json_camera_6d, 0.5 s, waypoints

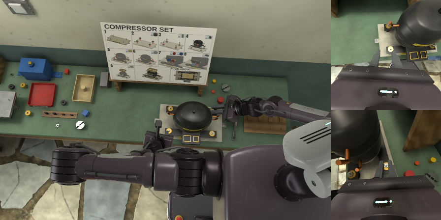R 226 -1 1353, -72 5 69, 23 -92 31, 12. L -15 97 1244, 13 -26 96, 97 21 -8, 32. Base. Camera 1339, 0 -32 -95
{"right": {"position": [0.226, -0.001, 1.353], "rotation": [-0.653, -0.383, -0.653, 0.231, -0.923, 0.309], "gripper": 0.012}, "left": {"position": [-0.015, 0.097, 1.244], "rotation": [0.183, -0.941, -0.285, 0.974, 0.213, -0.076], "gripper": 0.032}, "base": [0.000, 0.000, 0.000]}

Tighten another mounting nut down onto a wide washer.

{"right": {"position": [0.225, -0.003, 1.352], "rotation": [-0.615, -0.477, -0.627, 0.376, -0.877, 0.298], "gripper": 0.027}, "left": {"position": [-0.015, 0.096, 1.244], "rotation": [0.183, -0.941, -0.285, 0.974, 0.213, -0.076], "gripper": 0.032}, "base": [0.000, 0.000, 0.000]}
